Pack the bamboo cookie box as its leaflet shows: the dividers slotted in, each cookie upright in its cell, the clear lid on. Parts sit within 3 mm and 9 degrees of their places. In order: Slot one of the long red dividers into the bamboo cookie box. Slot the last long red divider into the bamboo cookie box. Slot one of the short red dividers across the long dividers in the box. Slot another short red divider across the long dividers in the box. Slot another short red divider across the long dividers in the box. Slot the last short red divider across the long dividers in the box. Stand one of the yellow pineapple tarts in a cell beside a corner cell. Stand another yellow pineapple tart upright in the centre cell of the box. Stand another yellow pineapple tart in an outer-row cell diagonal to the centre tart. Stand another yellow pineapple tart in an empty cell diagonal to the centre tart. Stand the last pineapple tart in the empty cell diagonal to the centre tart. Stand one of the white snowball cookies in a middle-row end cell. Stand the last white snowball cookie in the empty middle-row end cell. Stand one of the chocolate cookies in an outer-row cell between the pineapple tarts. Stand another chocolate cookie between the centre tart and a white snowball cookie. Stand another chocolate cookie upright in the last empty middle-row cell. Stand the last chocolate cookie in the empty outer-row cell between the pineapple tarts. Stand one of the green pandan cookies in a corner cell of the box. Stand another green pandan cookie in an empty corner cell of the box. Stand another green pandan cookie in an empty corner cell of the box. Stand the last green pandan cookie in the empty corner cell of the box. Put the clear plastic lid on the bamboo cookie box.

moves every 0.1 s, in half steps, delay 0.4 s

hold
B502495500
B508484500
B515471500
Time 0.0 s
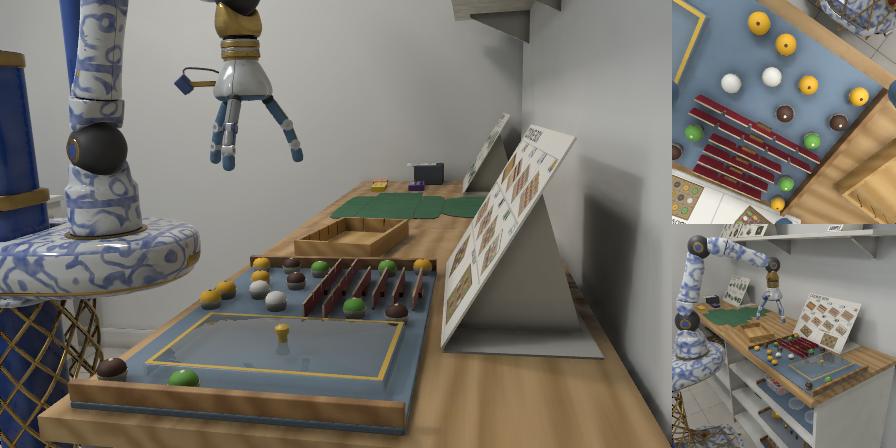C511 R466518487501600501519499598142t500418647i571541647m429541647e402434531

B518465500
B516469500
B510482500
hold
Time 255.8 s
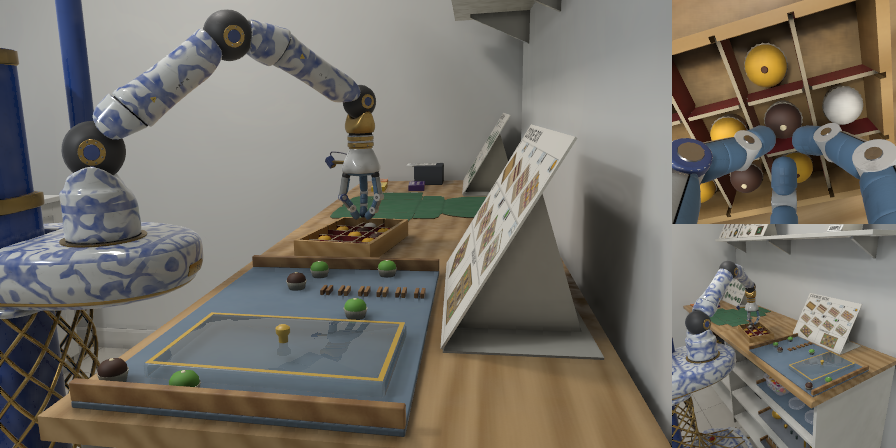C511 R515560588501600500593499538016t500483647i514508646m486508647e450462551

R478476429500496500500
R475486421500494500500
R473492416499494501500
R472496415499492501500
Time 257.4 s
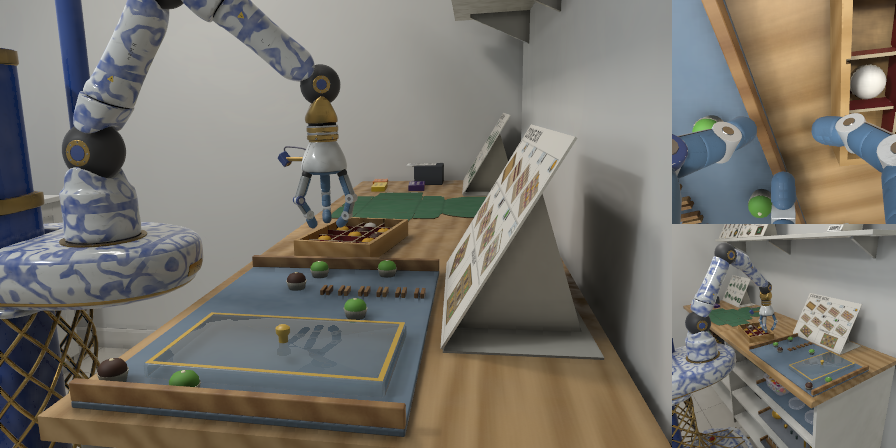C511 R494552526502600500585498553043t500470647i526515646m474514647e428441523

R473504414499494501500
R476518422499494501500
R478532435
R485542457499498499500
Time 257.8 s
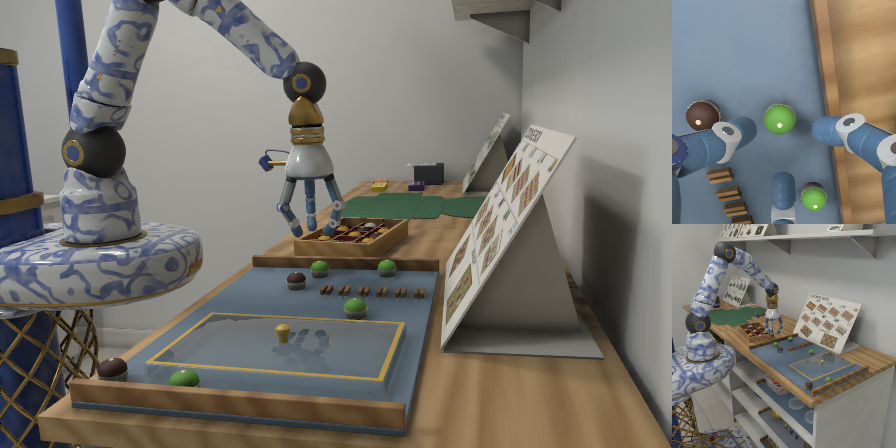C511 R488552508502600501581498558043t500470647i526515646m474514647e423440516

R489544476
R494534489
R500522494
R501510499
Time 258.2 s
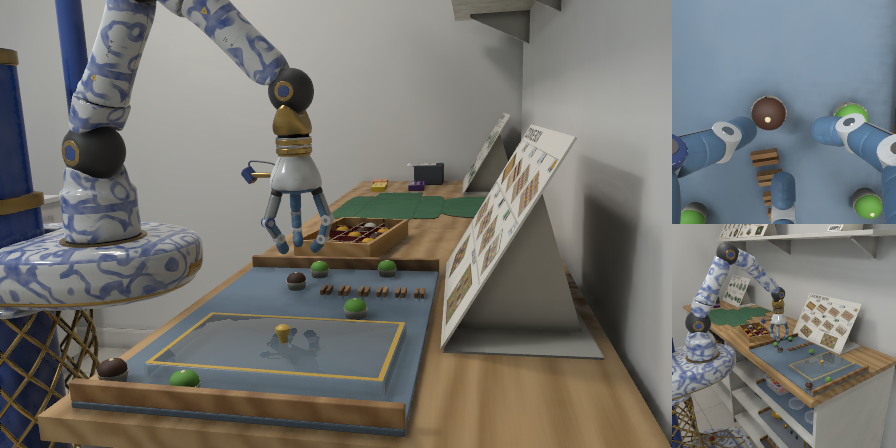C511 R484558494502600500580498560043t500470647i526515646m474514647e424442511

hold
hold
R499502501
R497506503
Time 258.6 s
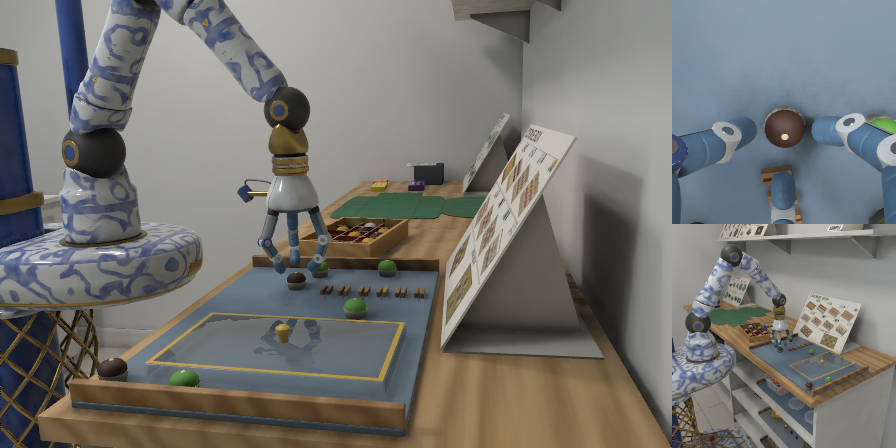C511 R483563492502600500580498560043t500470647i526515646m474514647e427443509

R499512501
R500516500
R500518500
R500516500
R500514500
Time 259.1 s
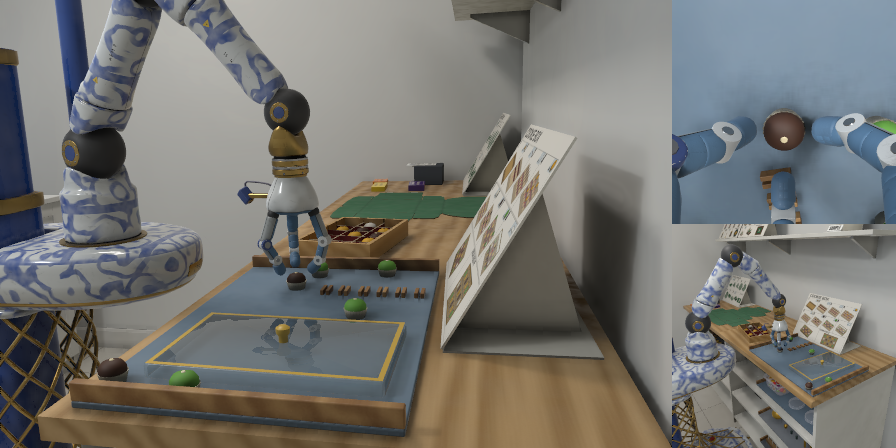C511 R483564493502600500580498560043t500470647i526515646m474514647e428444509

R500512500
hold
hold
hold
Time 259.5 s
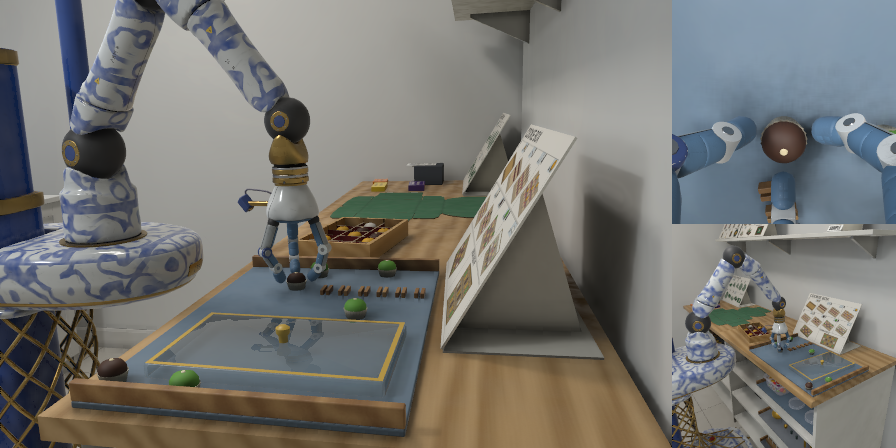C511 R483568493502600500580498560043t500470647i526515646m474514647e430445508

Rt500505500i496498500m505498500
hold
Rt500505500i496498500m505498500
Rt500505500i496498500m505497500
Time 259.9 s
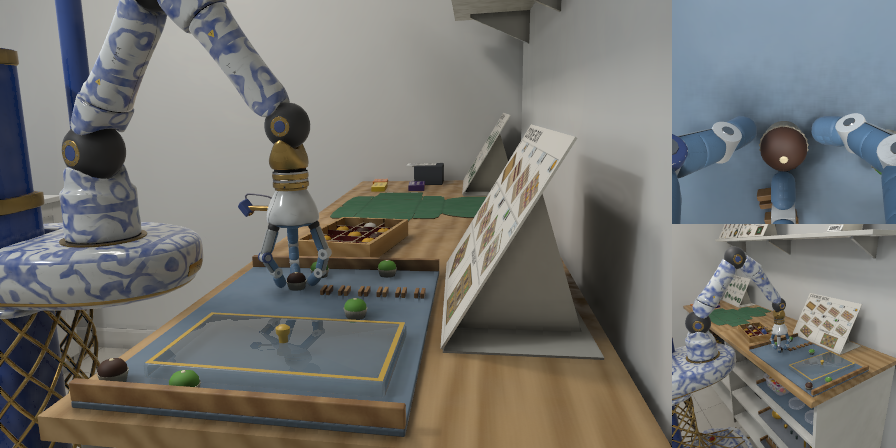C511 R483569493502600500580498560043t500470647i526515646m474514647e430446508

Rt500505500i496497500m505497500
Rt500505500m505497500
Rt500502499i499499499m503498498
Rt500505497i494497497m507496496
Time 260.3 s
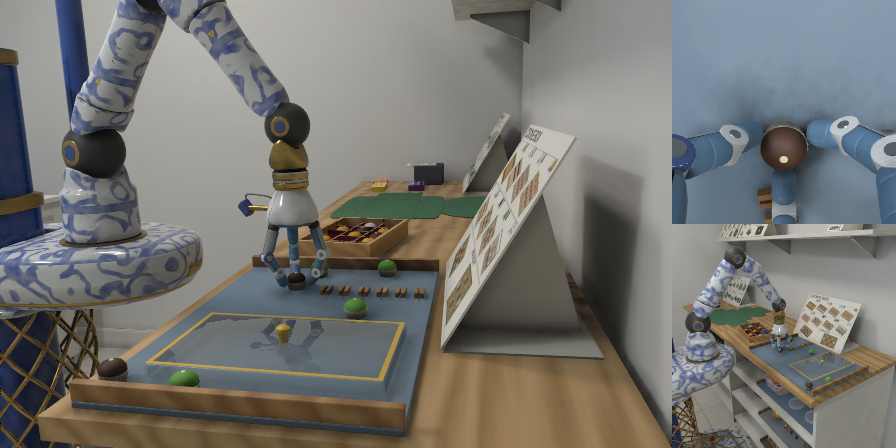C511 R483569493502600500580498560032t500476647i522513646m479512647e430446508

Rt500507497i491495496m510494495
Rt500507497m509495496
hold
R500496500i492496497
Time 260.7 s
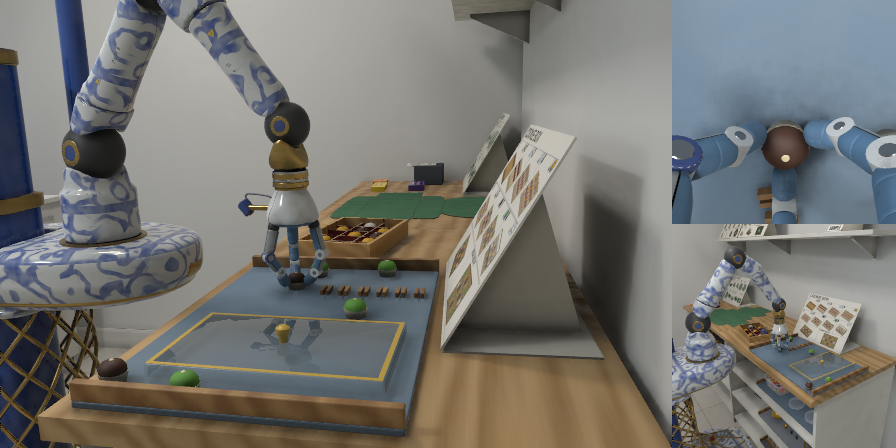C511 R483569493502600500580498560029t500478647i521512646m481511647e430446508

R500490500
R500480500
R501470501
R503460508
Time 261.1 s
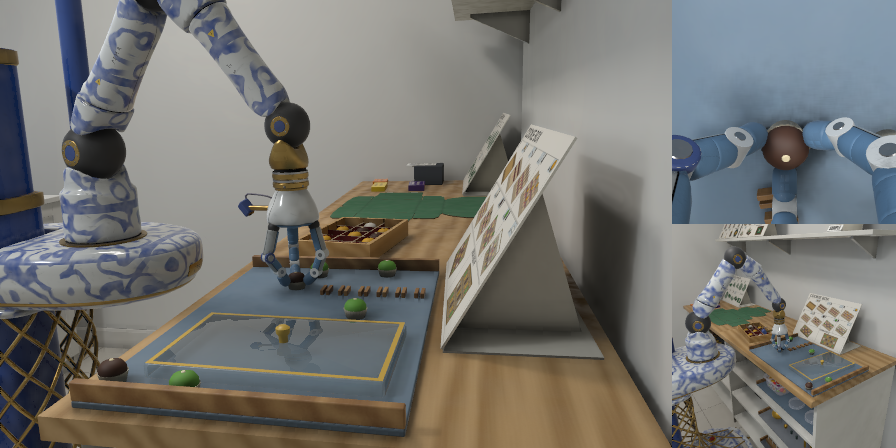C511 R483569493502600500580498560028t500479646i520512646m482511647e430446508

R504452520
R503452535
R506458554
R508468569
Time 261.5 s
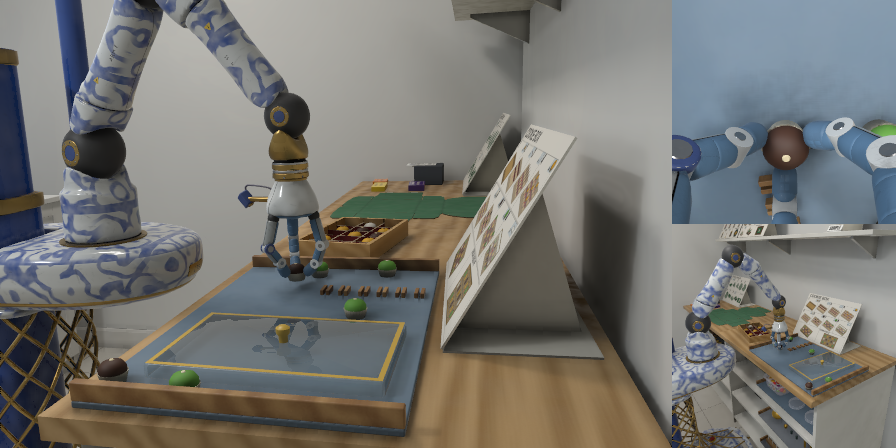C511 R483563493503600500580498560028t500479646i520512646m482511647e427443509

R511482583m508494497
R516494590
R519498593
R519500593
